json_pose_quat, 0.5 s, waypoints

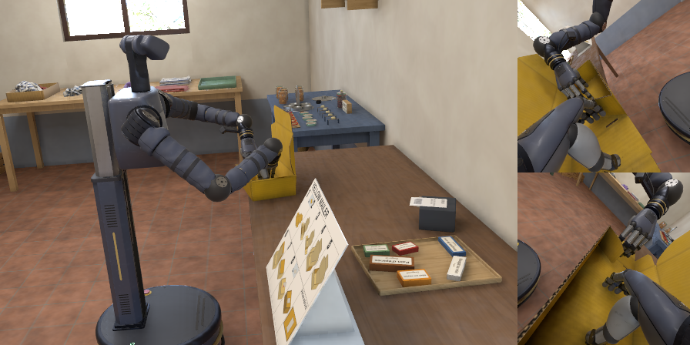R 491 17 797, 1 1 -100, -19 98 1, 83, tips 15 -2 124, 21 95 126, 4 96 125, -13 97 121, -28 97 106. L 428 208 819, -1 -9 -100, -13 99 -8, 72, tips 15 -3 124, 21 -90 125, 3 -91 125, -12 -91 122, -28 -93 108. Base. Camera 386 -2010 1517, 4 95 -31, 100 -6 -6
{"right": {"position": [0.491, 0.017, 0.797], "rotation": [0.003, -0.093, 0.996, 0.006], "gripper": 0.083, "thumb": [0.015, -0.002, 0.124], "index": [0.021, 0.095, 0.126], "middle": [0.004, 0.096, 0.125], "ring": [-0.013, 0.097, 0.121], "little": [-0.028, 0.097, 0.106]}, "left": {"position": [0.428, 0.208, 0.819], "rotation": [0.010, 0.067, -0.997, 0.043], "gripper": 0.072, "thumb": [0.015, -0.003, 0.124], "index": [0.021, -0.090, 0.125], "middle": [0.003, -0.091, 0.125], "ring": [-0.012, -0.091, 0.122], "little": [-0.028, -0.093, 0.108]}, "base": [0.000, 0.000, 0.000]}

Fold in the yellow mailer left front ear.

{"right": {"position": [0.491, 0.017, 0.790], "rotation": [-0.001, -0.094, 0.996, -0.003], "gripper": 0.087, "thumb": [0.014, -0.003, 0.124], "middle": [0.004, 0.101, 0.126], "ring": [-0.013, 0.096, 0.121]}, "left": {"position": [0.425, 0.175, 0.820], "rotation": [0.043, 0.014, -0.998, 0.043], "gripper": 0.073, "index": [0.021, -0.091, 0.125], "middle": [0.004, -0.091, 0.125], "ring": [-0.012, -0.092, 0.122]}}
